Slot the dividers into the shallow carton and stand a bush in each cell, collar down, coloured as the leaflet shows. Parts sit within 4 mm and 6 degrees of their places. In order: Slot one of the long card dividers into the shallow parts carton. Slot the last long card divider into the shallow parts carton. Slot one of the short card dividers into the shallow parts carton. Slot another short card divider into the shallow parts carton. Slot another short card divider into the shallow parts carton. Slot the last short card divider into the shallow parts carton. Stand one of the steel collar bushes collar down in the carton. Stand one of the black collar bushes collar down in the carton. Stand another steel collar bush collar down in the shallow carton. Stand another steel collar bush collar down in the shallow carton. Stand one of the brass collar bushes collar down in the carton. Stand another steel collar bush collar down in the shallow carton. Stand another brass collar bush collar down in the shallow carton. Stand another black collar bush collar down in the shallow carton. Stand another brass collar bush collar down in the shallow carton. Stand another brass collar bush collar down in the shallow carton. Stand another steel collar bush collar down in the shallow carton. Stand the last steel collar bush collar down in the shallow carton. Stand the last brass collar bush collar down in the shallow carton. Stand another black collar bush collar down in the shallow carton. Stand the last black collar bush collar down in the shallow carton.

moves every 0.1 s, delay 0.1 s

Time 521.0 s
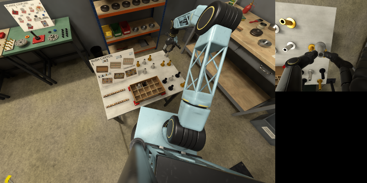C565 R586680457506600503593493536018t500478675i530626656m500519676r470626655e585552355 E513565

R479494468
R477495468
R476496468
R477497468
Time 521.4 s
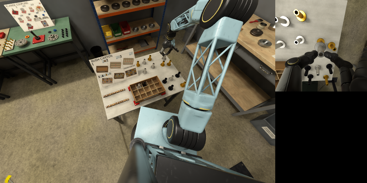C565 R576678443506600503593493536018t500478675i530626656m500519676r470626655e579541348 E513565

R478498467
R478498466
R478497467
R478496469
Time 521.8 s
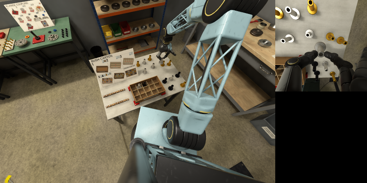C565 R567678429506600503593493536018t500478675i530626656m500519676r470626655e574532341 E513565

R478496469e493485484
R478497468e494485484
R480497467e491485484
R479497467
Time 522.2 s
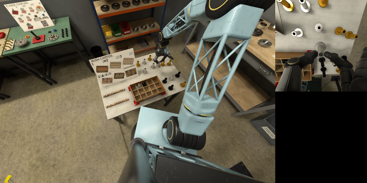C565 R557677415506600503593493536018t500478675i530626656m500519676r470626655e570525334 E513565

R478497467
R477498468
R478499469
R478499469
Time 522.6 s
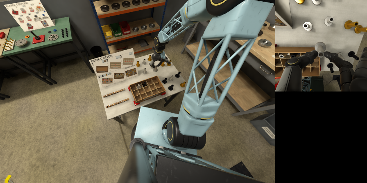C565 R548676402506600503593493536018t500478675i530626656m500519676r470626655e564520327 E513565

R477500467
R475500466
R475499466
R477499467
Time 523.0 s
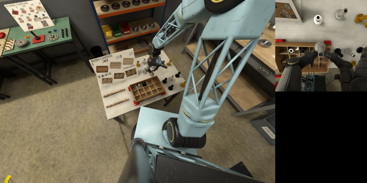C565 R537676387506600503593493536018t500478675i530626656m500519676r470626655e557515320 E513565

R478499467
R478501467e492493487
R477501468
R477502468
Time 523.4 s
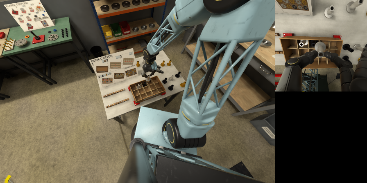C565 R527677373506600503593493536018t500478675i530626656m500519676r470626655e552512314 E513565

R477502468
R477503467
R479503467
R482506469
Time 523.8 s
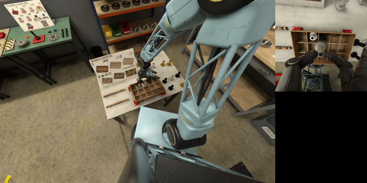C565 R518678359506600503593493536018t500478675i530626656m500519676r470626655e546510309 E513565

R487516476
R491526485
R496525494
R500516499
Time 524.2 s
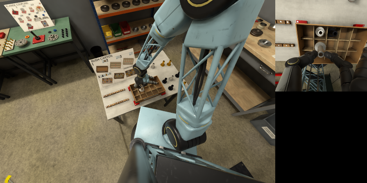C565 R514688352506600502593493536018t500478675i530626656m500519676r470626655e539513313 E513565

R501507500
R500503500
R500501500
hold
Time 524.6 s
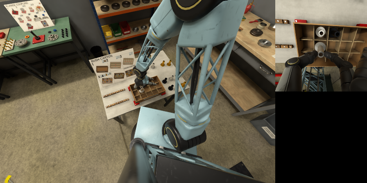C565 R513690352506600502593494536018t500478675i530626656m500519676r470626655e537514315 E513565

hold
hold
hold
R500502500
R501505501
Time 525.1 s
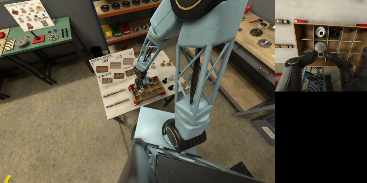C565 R514690353506600502593494536018t500478675i530626656m500519676r470626655e537515315 E513565

R500510501
R500514500
R499516499
R499516499
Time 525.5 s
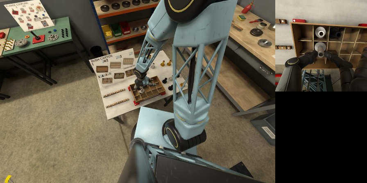C565 R514695353506600502593494536018t500478675i530626656m500519676r470626655e533518320 E513565

R499514500
R501511500
R501506501
R501503500
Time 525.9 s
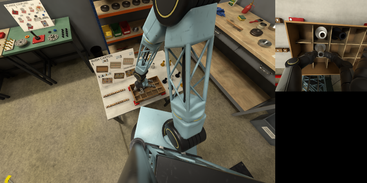C565 R514701353506600502593494536018t500478675i530626656m500519676r470626655e529522324 E513565

hold
hold
hold
R500500500t500508497m500487495
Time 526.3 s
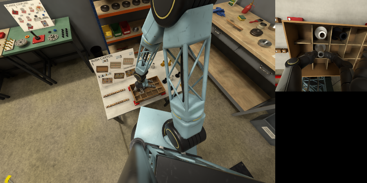C565 R514702353506600502593494536018t500478675i530626656m500519676r470626655e528522324 E513565

Rt500499500m500499500
R500500500m500501500
hold
Rt500499500m500500499
Rm500500499
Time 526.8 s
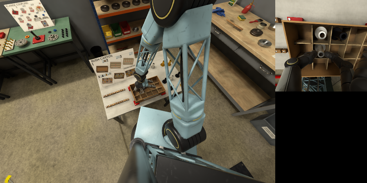C565 R514702353506600502593494536023t500475675i530626656m500522677r470626655e528522324 E513565

Rt500497500m500502500
Rt500497500m500503500
R500493500m500502500e510495497
R500481499m500502500e518488489
R503474504501502501500t500498500i500499501m500502501r500499501
R507473512504506502500m500503501
